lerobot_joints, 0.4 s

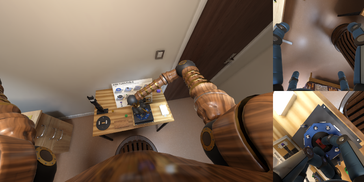R joints 22 74 -130 113 61 -82 14, 427 -115 108, 0 -34 -94, 1 94 -34, 0, tips 0 33 117, 25 0 178, 0 -6 152, -24 0 179. L joints 40 89 94 130 -87 -89 -9, 0 674 420, 0 -1 -100, 95 -32 1, 195, tips 0 110 179, 110 0 179, 0 -110 179, -110 0 179. Torso joints 516. Base. Camera 106 -6 988, 54 -7 -84, -13 -99 0
{"right_j1.pos": 22.2, "right_j2.pos": 74.3, "right_j3.pos": -130.2, "right_j4.pos": 113.1, "right_j5.pos": 61.3, "right_j6.pos": -81.6, "right_j7.pos": 14.1, "right_grip.pos": 0, "right_thumb_x.pos": 0.0, "right_thumb_y.pos": 32.7, "right_thumb_z.pos": 117.1, "right_index_x.pos": 25.0, "right_index_y.pos": -0.1, "right_index_z.pos": 178.4, "right_middle_x.pos": -0.1, "right_middle_y.pos": -6.4, "right_middle_z.pos": 151.8, "right_ring_x.pos": -24.5, "right_ring_y.pos": 0.0, "right_ring_z.pos": 179.0, "left_j1.pos": 40.4, "left_j2.pos": 88.5, "left_j3.pos": 93.6, "left_j4.pos": 129.7, "left_j5.pos": -86.8, "left_j6.pos": -88.7, "left_j7.pos": -9.0, "left_grip.pos": 100, "left_thumb_x.pos": 0.0, "left_thumb_y.pos": 109.8, "left_thumb_z.pos": 178.8, "left_index_x.pos": 109.9, "left_index_y.pos": 0.0, "left_index_z.pos": 178.8, "left_middle_x.pos": 0.0, "left_middle_y.pos": -109.8, "left_middle_z.pos": 178.8, "left_ring_x.pos": -109.8, "left_ring_y.pos": 0.0, "left_ring_z.pos": 178.8, "t1.pos": 516.0, "forward.pos": 0.0, "left.pos": 0.0, "turn_left.pos": 0.0}

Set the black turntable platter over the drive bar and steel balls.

{"right_j1.pos": 22.9, "right_j2.pos": 77.6, "right_j3.pos": -128.1, "right_j4.pos": 117.5, "right_j5.pos": 64.1, "right_j6.pos": -83.4, "right_j7.pos": 15.1, "right_grip.pos": 0, "right_thumb_x.pos": 0.0, "right_thumb_y.pos": 33.8, "right_thumb_z.pos": 120.6, "right_index_x.pos": 25.3, "right_index_y.pos": -0.1, "right_index_z.pos": 179.2, "right_middle_x.pos": -0.1, "right_middle_y.pos": -14.5, "right_middle_z.pos": 144.9, "right_ring_x.pos": -24.6, "right_ring_y.pos": 0.1, "right_ring_z.pos": 179.0, "left_j1.pos": 40.4, "left_j2.pos": 88.6, "left_j3.pos": 93.5, "left_j4.pos": 129.7, "left_j5.pos": -86.9, "left_j6.pos": -88.7, "left_j7.pos": -9.0, "left_grip.pos": 100, "left_thumb_x.pos": 0.0, "left_thumb_y.pos": 109.8, "left_thumb_z.pos": 178.8, "left_index_x.pos": 109.9, "left_index_y.pos": 0.0, "left_index_z.pos": 178.8, "left_middle_x.pos": 0.0, "left_middle_y.pos": -109.9, "left_middle_z.pos": 178.8, "left_ring_x.pos": -109.9, "left_ring_y.pos": 0.0, "left_ring_z.pos": 178.8, "t1.pos": 515.7, "forward.pos": 0.0, "left.pos": 0.0, "turn_left.pos": 0.0}
